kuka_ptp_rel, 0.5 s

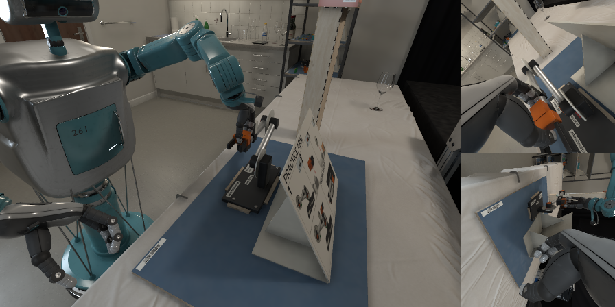R joints 104 79 -91 114 100 -34 -71, 568 -300 211, 70 -6 -71, 8 100 0, 55, tips 16 12 124, 21 82 125, 5 81 125. L joints 126 10 -119 65 98 -105 139, 609 187 229, 1 -4 -100, 7 -100 4, 56, tips 15 -12 124, 22 -83 125, 4 -84 125. Torso joints 190. Base. Camera 865 -396 558, -39 75 -53, 88 47 1

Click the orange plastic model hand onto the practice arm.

R: PTP_REL {A1 -0.19, A2 -0.10, A3 -0.14, A4 -0.13, A5 -0.02, A6 0.20, A7 -0.12}
R: GRIP(55.2)
L: PTP_REL {A1 0.01, A2 -3.24, A3 -2.78, A4 -2.51, A5 -0.03, A6 -1.31, A7 -0.85}
L: GRIP(58.7)
L: SET_index({index_x -1.1, index_y 2.0, index_z -1.0})
L: SET_middle({middle_x -0.3, middle_y 0.0, middle_z 1.4})
SET_torso({t1 1.3})
